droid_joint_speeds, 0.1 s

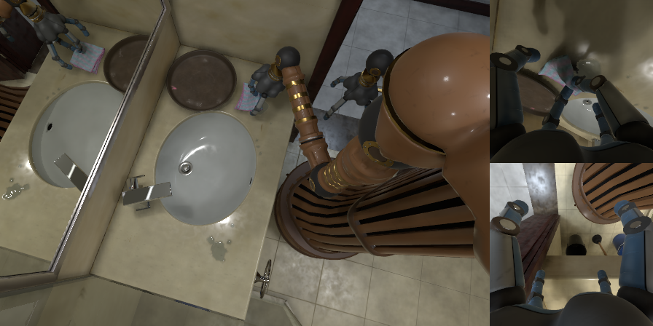R joints -35 -22 4 127 2 -105 -58, 324 -106 875, 0 0 -100, 0 100 0, 195, tips 0 -110 179, 109 0 179, 0 109 179, -109 0 179. L joints 15 -4 -29 107 -17 -94 56, 556 189 863, 22 21 -95, -67 -68 -31, 3, tips 0 14 180, 87 0 179, -1 -9 177, -87 0 179. Torso joints 547. Camera 50 549 1955, 24 -14 -96, -49 -87 1

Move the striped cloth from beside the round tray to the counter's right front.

[0.00, 0.00, 0.00, 0.00, 0.00, 0.00, 0.00, 0.00, 0.000, 0.000, 0.000, 0.000, 0.000, 0.000, 0.000, 0.000, 0.000, 0.000, 0.000, 0.000, -0.07, -0.15, -0.05, -0.02, -0.09, 0.12, 0.14, 1.00, 0.000, 0.000, 0.000, 0.000, 0.000, 0.000, 0.000, 0.000, 0.000, 0.000, 0.000, 0.000, 0.000]
